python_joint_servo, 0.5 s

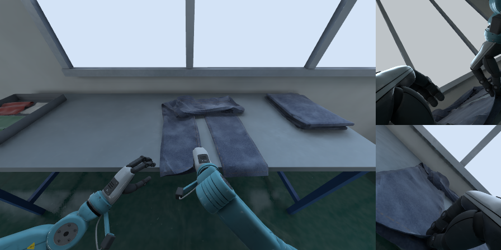R joints 27 7 -47 126 155 86 -140, 490 -38 20, 37 2 -93, 93 6 37, 0, tips 14 40 125, 22 49 125, 2 50 125. L joints 21 68 -57 133 -84 -31 135, 432 136 52, 60 -58 -55, -52 25 -82, 41, tips 15 -19 124, 21 -75 126, 4 -75 126. Torso joints 202. Base. Head 0 40. Camera 199 0 464, 77 0 -64, 0 -100 0
right.servo_j([0.464, 0.126, -0.828, 2.199, 2.699, 1.507, -2.449])
right.gripper.move(0.000)
right.move_thumb(0.014, 0.040, 0.125)
right.move_index(0.022, 0.049, 0.125)
right.move_middle(0.002, 0.050, 0.125)
left.servo_j([0.362, 1.189, -0.996, 2.315, -1.472, -0.540, 2.361])
left.gripper.move(0.041)
left.move_thumb(0.015, -0.019, 0.124)
left.move_index(0.021, -0.075, 0.126)
left.move_middle(0.004, -0.075, 0.126)
torso.move(0.202)
base.move(0.000, 0.000, 0.000)
head.move(0.000, 0.699)

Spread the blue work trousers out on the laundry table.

right.servo_j([0.430, 0.184, -0.867, 2.237, 2.619, 1.401, -2.403])
right.move_thumb(0.019, 0.072, 0.111)
right.move_index(0.018, 0.028, 0.115)
right.move_middle(0.005, 0.039, 0.120)
left.servo_j([0.362, 1.189, -0.996, 2.316, -1.472, -0.540, 2.361])
left.gripper.move(0.042)
